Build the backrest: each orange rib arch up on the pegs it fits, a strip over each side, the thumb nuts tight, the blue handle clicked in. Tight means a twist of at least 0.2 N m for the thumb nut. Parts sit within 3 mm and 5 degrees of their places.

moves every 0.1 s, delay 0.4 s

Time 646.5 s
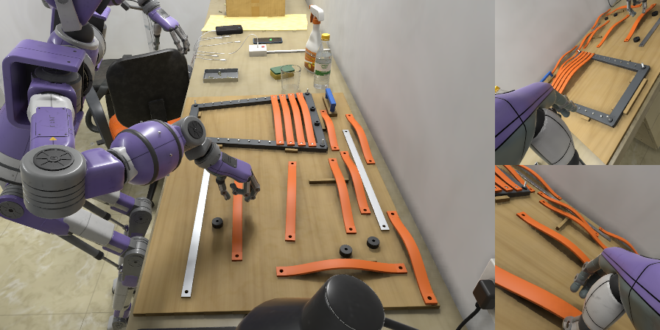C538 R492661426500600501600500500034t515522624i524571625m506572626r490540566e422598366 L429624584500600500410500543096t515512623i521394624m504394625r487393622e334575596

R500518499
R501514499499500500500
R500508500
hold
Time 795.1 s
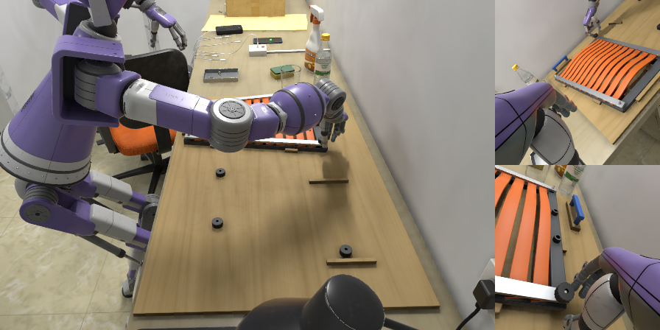C538 R561664487497600496551505586032t515524624i524571626m507571625r490540566e490610427 L425625594500600501404500528096t515512623i521394624m504394625r487393622e331572589

R466501529
R482504530
R504504522m501507502
R518501511m500502500
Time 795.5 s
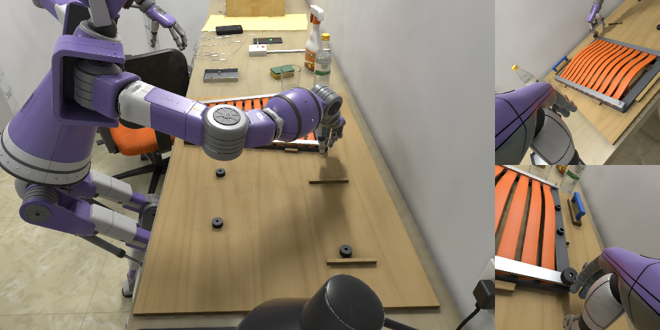C538 R555663482498600496552504585030t515524624i523567625m507570625r490540566e487609417 L425624594500600500404500528096t515512623i521394624m504394625r487393622e331572589

R527499502502500499500e506499518
R527500497504500497500m500499500e504500512
R520500495
R507501498502500499500
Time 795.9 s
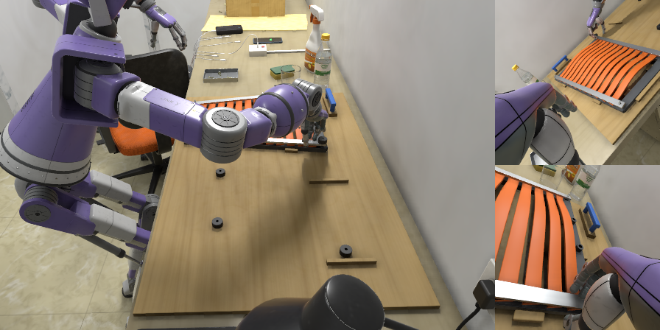C538 R547664492498600496551505586031t515524624i524570625m507570625r490540566e487610418 L425625594500600500404500528096t515512623i521394624m504394625r487393622e331572589

R501500499
hold
hold
hold
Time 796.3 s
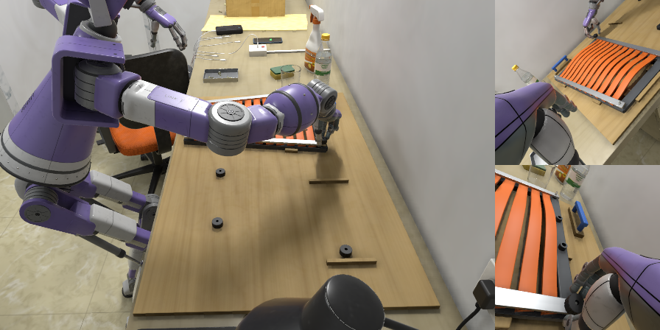C538 R556664492500600500551500586031t515524624i524570625m507570625r490540566e489610424 L425624594500600501404500528096t515512623i521394624m504394625r487393622e331572589

R508500492497500501500
R515500483495500502500
R515499478
R508499477499500501500
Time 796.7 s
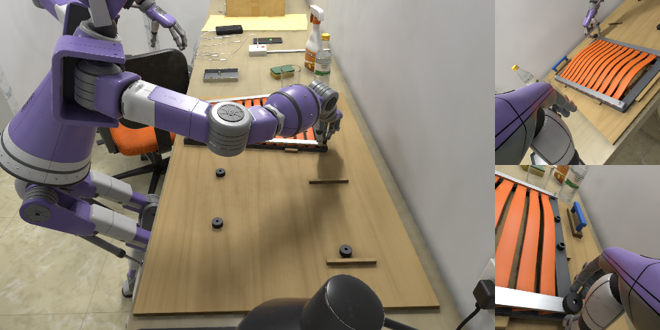C538 R557664492500600501551500586031t515524624i524570625m507570625r490540566e489611424 L425624594500600501404500528096t515512623i521394624m504394625r487393622e331572589

R495500481
R480500490
R465500507
R457500521e493497479
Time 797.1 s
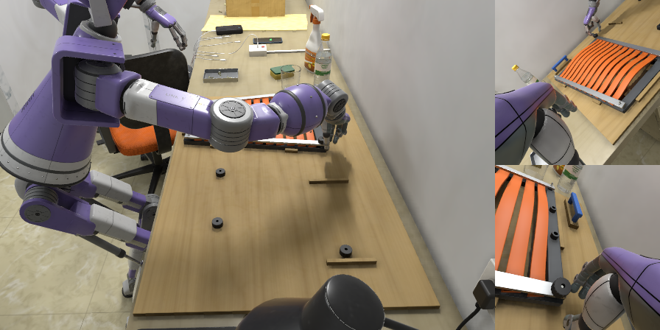C538 R561664485498600496551504586031t515524624i524570625m507570625r490540566e490610426 L425625594500600501404500528096t515512623i521394624m504394625r487393622e331572589

R465501530
R483504530m501505502
R504503522m500505502
R519501510m500501500
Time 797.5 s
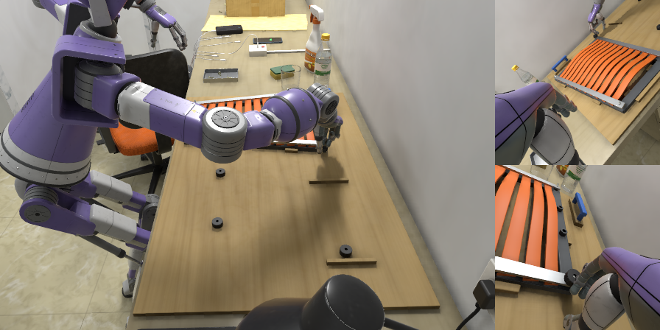C538 R552663483498600496552504585028t515524624i523566624m506569625r490540566e487610417 L425624594500600501404500528096t515512623i521394624m504394625r487393622e331572589

R534499492
R542500479
R534500471
R517501472
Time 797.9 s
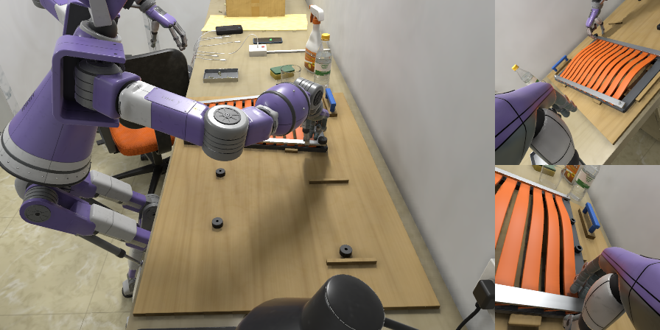C538 R548664493498600496551505586031t515524624i524570625m506570626r490540566e487610418 L425625594500600500404500528096t515512623i521394624m504394625r487393622e331572589

R496500480
R481499490
R465500506e491497471
R458500521e493497479
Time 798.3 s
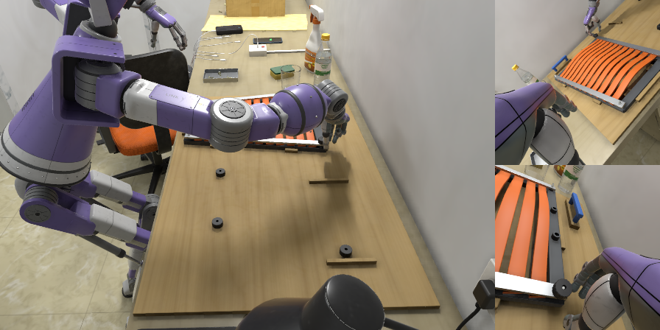C538 R561664485497600496551505586032t515524624i524571625m507570625r490540566e490610427 L425625594500600501404500528096t515512623i521394624m504394625r487393622e331572589

R465501530e498498494
R481503531
R504503521m501505502
R520500510
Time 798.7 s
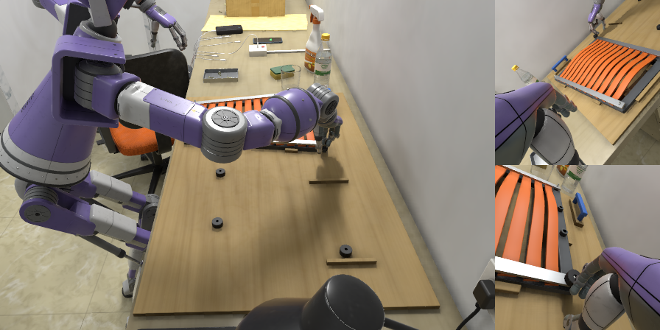C538 R555663482498600496552504585029t515524624i523567625m506570625r490540566e487610417 L425624594500600500404500528096t515512623i521394624m504394625r487393622e331572589

R534500492
R543500479
R535500471m499497499
R517500472
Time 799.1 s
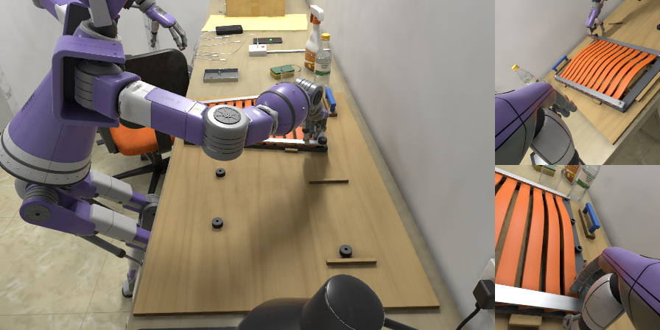C538 R548664493498600496551505586031t515524624i524570625m507570625r490540566e488609418 L425625594500600500404500528096t515512623i521394624m504394625r487393622e331572589

R496500480
R481500490
R465500506e491497471
R457500520
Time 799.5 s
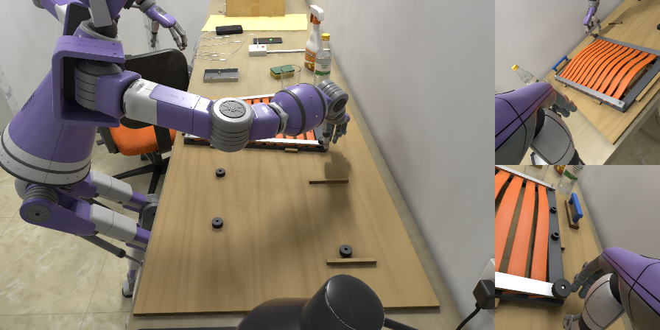C538 R561664485497600496551505586032t515524624i524571625m507570625r490540566e490610427 L425625594500600501404500528096t515512623i521394624m504394625r487393622e331572589

R465501530
R483503530
R504502521m501505502
R519501509m500502501
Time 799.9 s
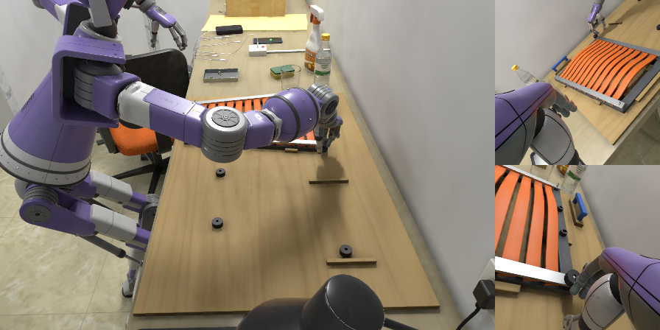C538 R552663483498600496552504585029t515524624i523566625m506569625r490540566e487610417 L425624594500600501404500528096t515512623i521394624m504394625r487393622e331572589

R534500493
R543500479
R536499471m499497499
R517500472
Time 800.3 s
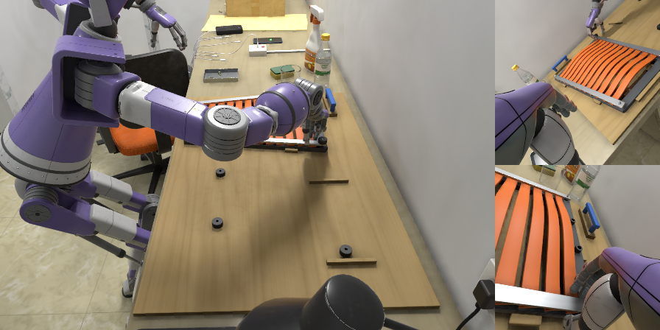C538 R548664493498600496551505586031t515524624i524570625m507570625r490540566e487610418 L425625594500600500404500528096t515512623i521394624m504394625r487393622e331573589

R496500480
R481500489
R465500506e491497471
R457500521
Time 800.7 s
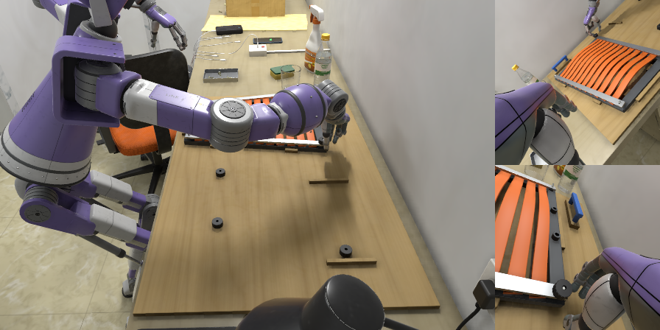C538 R561664486497600496551505586032t515524624i524571625m506570625r490540566e490610427 L425625594500600501404500528096t515512623i521394624m504394625r487393622e331572589

R465501530
R482504530m501504501
R505502521m501504501
R518500511500499501500
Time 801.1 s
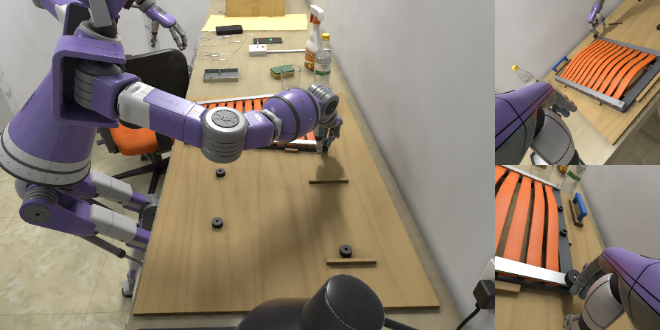C538 R552663483498600496552504585029t515524624i523567625m506569625r490540566e487610417 L425624594500600501404500528096t515512623i521394624m504394625r487393622e331573589

R526499501502493499500
R528500496504487497500
R519501496504487498500m499499500
R507501499502492499500
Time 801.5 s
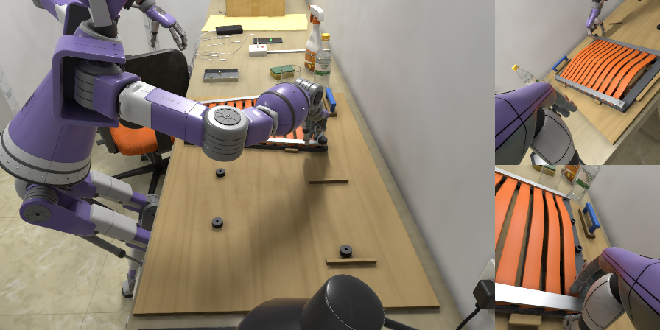C538 R548664493498600496551505586031t515524624i524570625m507570625r490540566e487610418 L425625594500600500404500528096t515512623i521394624m504394625r487393622e331573589

hold
R499500500500499500500
hold
hold
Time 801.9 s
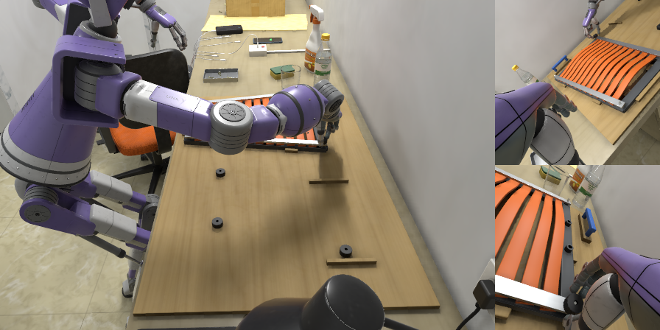C538 R557664492500600501538500593031t515524624i524570625m506570625r490540566e490612427 L425625594500600501404500528096t515512623i521394624m504394625r487393622e331572589

Rt500502500i500498500m500497500
Rt500505500i500495500m500495500
R500501500m500495500
Rt500504500i500495500m500495500
Rt500504500i500497500m501500500
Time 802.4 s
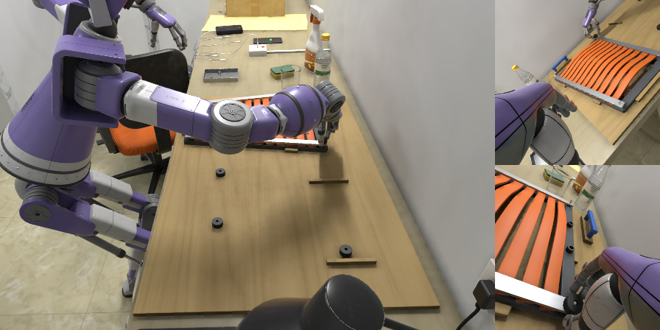C538 R557664492500600501536500593031t515524624i524570625m506570625r490540566e490612428 L425625594500600501404500528096t515512623i521394624m504394625r487393622e331572589

R500500499500501500500t500501500i500499500m500499500
Rt501511497i499495498m500494497r500500499
R500500500500503500500t502522492i498489496m499488495r500500497
R500500500500512500500t502524490i498487495m499487494
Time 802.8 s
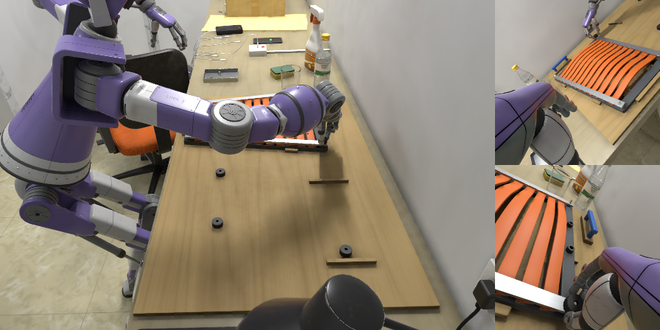C538 R557664493500600501536500593022t515528624i524566625m506565625r490540566e490612428 L425624594500600501404500528096t515512623i521394624m504394625r487393622e331572589

R500500500500523500500t502525491i498486496m500486495r500500497e497493484
R500500500500529500500t503525491m500487495r500500497
R500499500500531500500t505526490i497486496m500486495
R500500500500531500500t507527489m499486493r500501497
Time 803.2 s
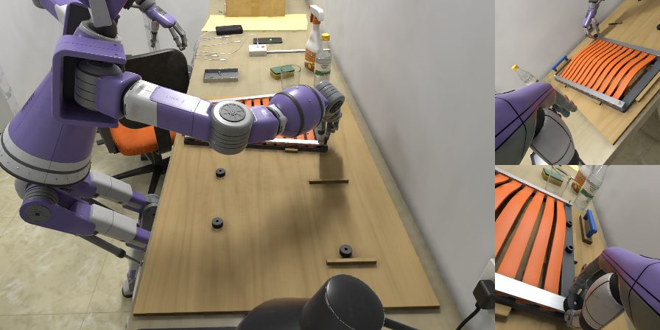C538 R557664492500600501537499593019t516530624i524565625m506564625r490540565e490612427 L425625594500600501404500528096t515512623i521394624m504394625r487393622e331573589

R500500499500532500500t509528489m499485493
R501500499500532500500i497486495r500501497
R501500499500531501500
R500500499500531501500t511528489r500501498
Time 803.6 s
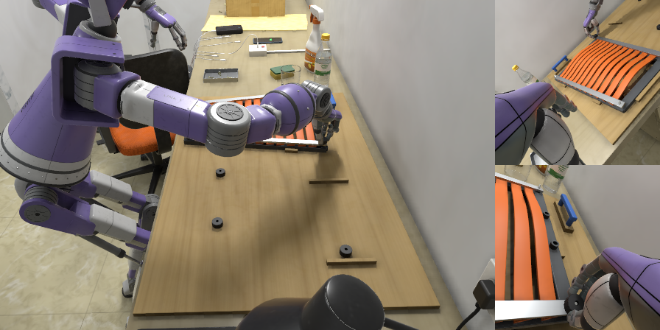C538 R556664493500600500568500573017t511531624i525562625m506564625r490540561e489609422 L425624594500600500404500528096t515512623i521394624m504394625r487393622e331572589

R500500499500529500500
R500500500500519500500t513528489r500501499
R500500500499508500500
Rt515528488r500501499
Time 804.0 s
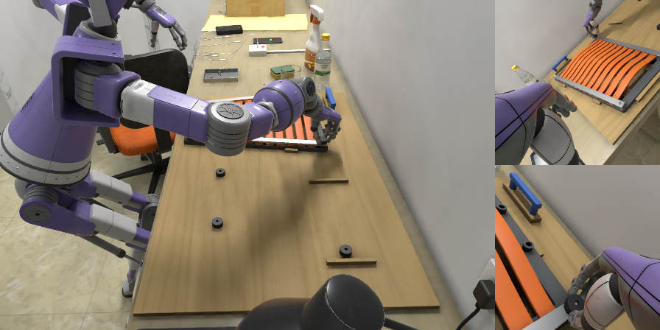C538 R556664493500600501593500537016t510532623i525562625m506563625r490541558e489609423 L425625594500600501404500528096t515512623i521394624m504394625r487393622e331572589

R500500500500501500500
hold
Rt513522492i497489496m500489495
Rt505507499i499496499m500496499
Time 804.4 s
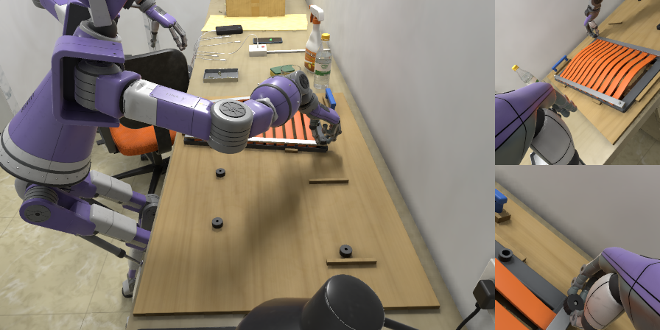C538 R556664492500600500599500511015t509532623i525562625m506563625r490543556e490610426 L425625594500600501404500528096t515512623i521394624m504394625r487393622e331572589

Rt500499500i500501500m499500500
R500499500t500499500i500501500m499501500
Rt501499500i500502500m500502500
R500499501500499500500t501498500i500502500m500502500
R500499501500495500500t502495500i500505500m500504500r500499502
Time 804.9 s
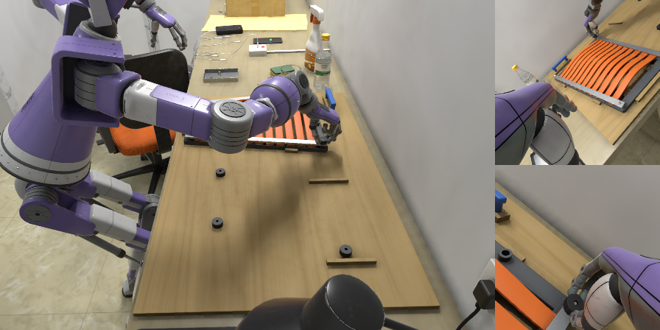C538 R556664492500600501599499511016t509532623i525562625m507563625r490543555e490610426 L425625594500600501404500528096t515512623i521394624m504394625r487393622e331572589

R500500501500479500500t504494500i499504500m500503500r500499505e499494490
R500500500500463500500t505497501r500499505
R501500499500456500500i499501500r500499505
R501500499500456500500i499500500r500499505e499496494
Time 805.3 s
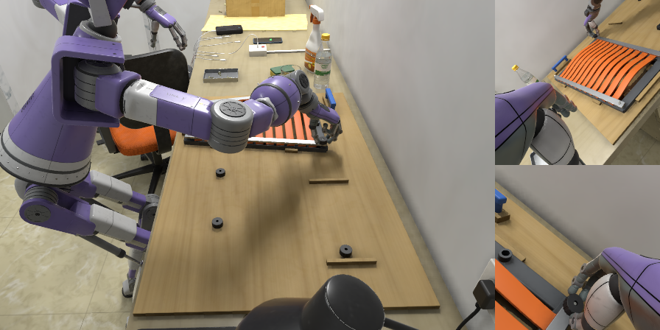C538 R556664493500600500599500511022t509529624i525565625m506566625r490543556e490610426 L425624594500600501404500528096t515512623i521394624m504394625r487393622e331572589

R501500499501458500500r500499504
R501499499501459499500t501500500r500499503
R500500500501461500500
R500500501501474500500
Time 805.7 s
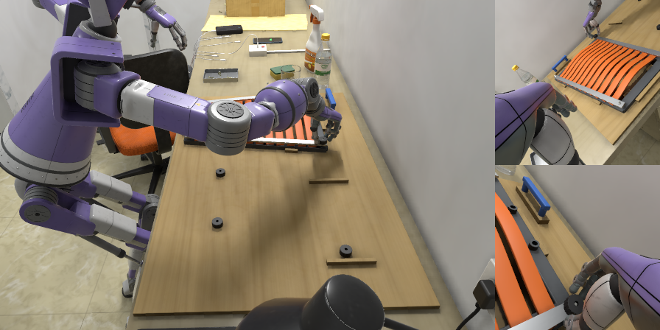C538 R556664493500600500582501557029t514524624i524569625m506568625r490541562e489609422 L425624594500600501404500528096t515512623i521394624m504394625r487393622e331572589

hold
hold
hold
Rt500503500i500497500m500497500
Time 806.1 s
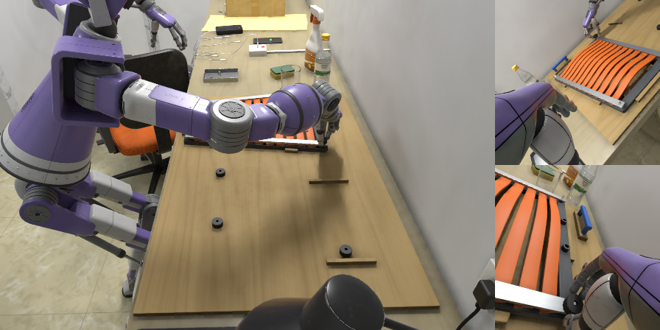C538 R557664493500600500540500592029t515525625i524569625m506569625r490540566e490610425 L425624594500600501404500528096t515512623i521394624m504394625r487393622e331572589

R500501499t500506500i500495500m500495500
Ri500495500
Rt500505500i500495500m500495500
Rt500501500i500499500m501500500
R500501500499501500500t501512497i499494498m500495498r500500499
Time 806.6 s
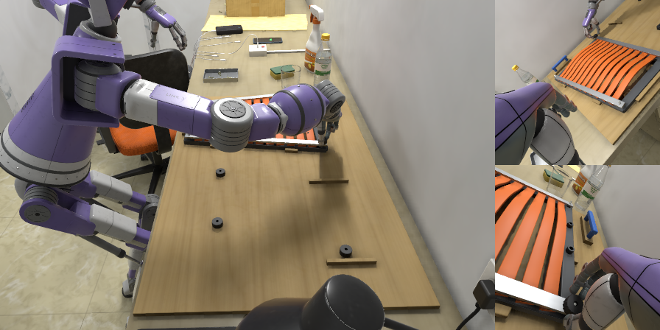C538 R557664493500600501536499593028t515525624i524568625m506568625r490540566e490610427 L425624594500600501404500528096t515512623i521394624m504394625r487393622e331572589

Rt503523492i498488496m500490495r500500497
R500500500500503500500t504531487i497484494m499486493
R500500500500511500500r500500497
R499500500500521500500i498483494m499486494r500500497
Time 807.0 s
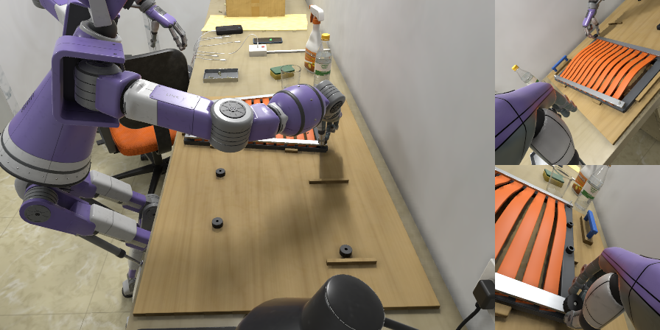C538 R557664492500600501536499593021t515529625i524565626m506564626r490540566e490610427 L425625594500600501404500528096t515512623i521394624m504394625r487393622e331572589

R500499500500526500500e498492486
R500499500501528500500r500501497
R501500499501528500500t510529488i496486495m500484493
R501499499500529500500
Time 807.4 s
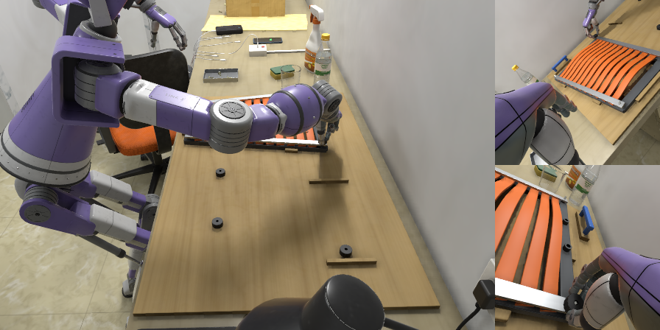C538 R556664492500600500546500589017t513532624i524564625m506563625r490540562e490610426 L425624594500600501404500528096t515512623i521394624m504394625r487393622e331572589

R501500498499529500500t515530488r500501497
R501500498500529500500e502496504
R501500498500528500500t518530487m497482492r500501498
R501499498500527500500
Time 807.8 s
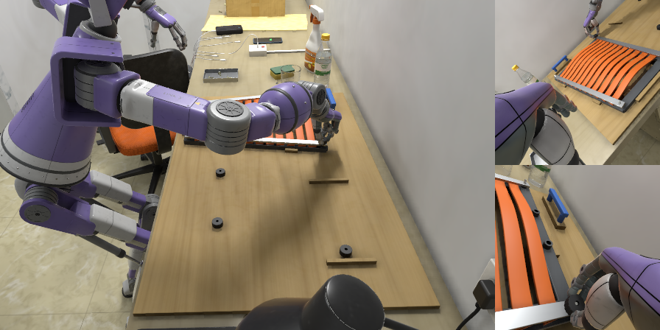C538 R556664493500600501576499565016t507532623i525561625m507564625r490541559e489608421 L425625594500600500404500528096t515512623i521394624m504394625r487393622e331572589

R501499497500519500500t520530487r500501500
hold
R501499498499503501500t522530487i496485495m500485493
hold
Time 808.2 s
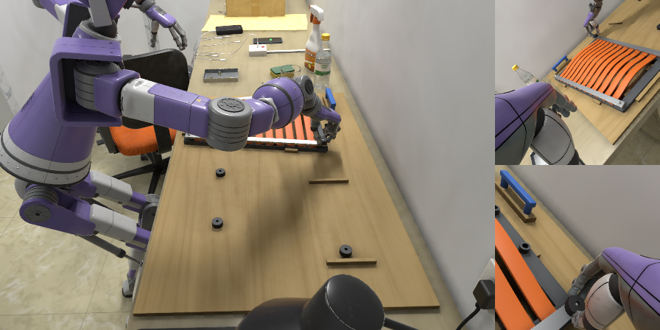C538 R556664493501600501595499532015t505532623i524560625m507565625r490542556e490606422 L425625594500600501404500528096t515512623i521394624m504394625r487393622e331572589

hold
Rt513524491i497488496m500488495
R501500498t501509498i499496499m500496499
R501500499t495500499i500501500m500500499
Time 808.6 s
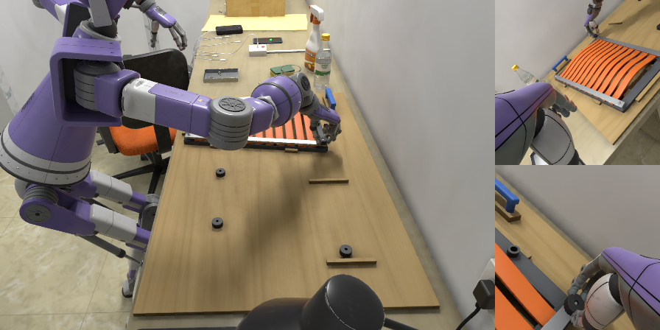C538 R556664492501600501598499521015t507533623i525562625m505563625r490543556e490607424 L425625594500600500404500528096t515512623i521394624m504394625r487393622e331572589

R501500500t496499500i499502500m500501500
R501500500500500500500t497499499i499502499m500501499
R500499500500495500500t498499500i500502500m500502500
R500500500500481500500t500495499i500505500m500505500r500499501
R500500500500466501500t504494500i499505500m500504500r500499505
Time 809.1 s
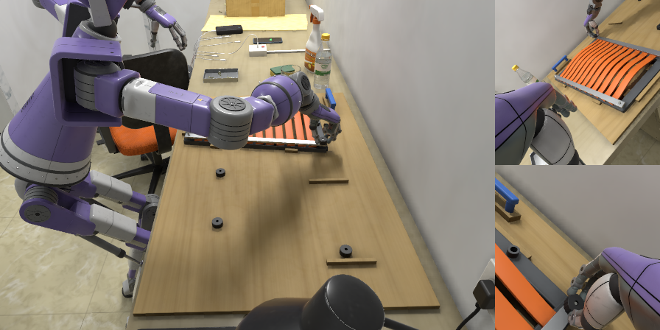C538 R556664492500600500598500520018t510531624i526562625m506564626r490543556e490607425 L425625594500600500404500528096t515512623i521394624m504394625r487393622e331572589

R500500500500459500500t506497500i499503500m500502500r500497506
R500499500501459500500r500498507
R500500500501458500500t503501500i499500500r500499505
R501500500500458500500
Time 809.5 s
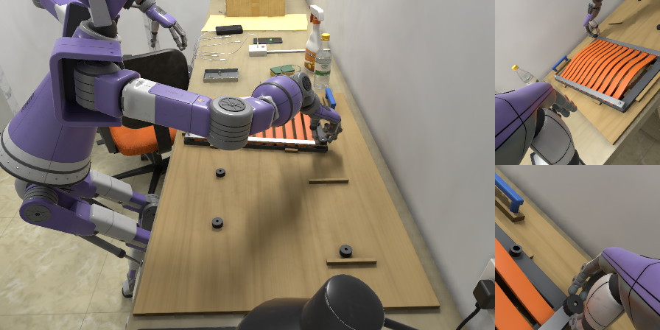C538 R557664492500600500595500530024t508527624i525566625m506567625r490543556e490607423 L425625594500600500404500528096t515512623i521394624m504394625r487393622e331572589

R501501501501467500500t501500501
R500500501501481500500m501500500r500500501
hold
hold
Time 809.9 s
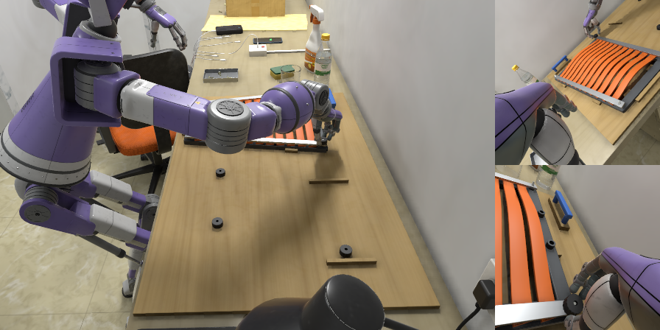C538 R557664492500600500563500578030t514524624i524569625m506569625r490540564e489608422 L425624594500600501404500528096t515512623i521394624m504394625r487393622e331572589

hold
R500501500t501506500i500496500m500495500
R500501499
Rt500506500i500496500m500495500
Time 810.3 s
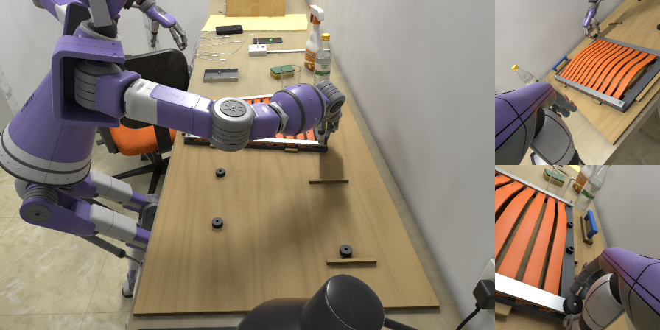C538 R557664492500600500536500593030t514524625i524569625m506569625r490540566e490610427 L425625594500600501404500528096t515512623i521394624m504394625r487393622e331572589

Rt500500499i500495500m499500500
Rt500506498i500497499m499497498
R500500499500501500500t502518494i499493497m499491496r500500498
Rt502523493i498491497m500489496r500500497
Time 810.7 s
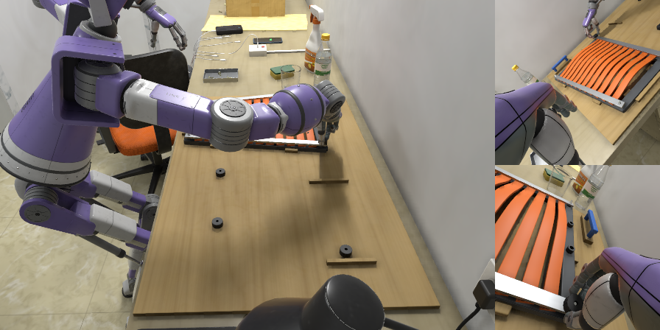C538 R557664492500600500536500593023t515528625i524566625m507566625r490540566e490610427 L425625594500600501404500528096t515512623i521394624m504394625r487393622e331572589

R500500500500502500500e500496498
R500500500500507500500i498490497r500500497
R500500501500513500500i498489497m500489496r500500497
R500500500500516500500t503521492
R501500500500517500500t504522492r500501497
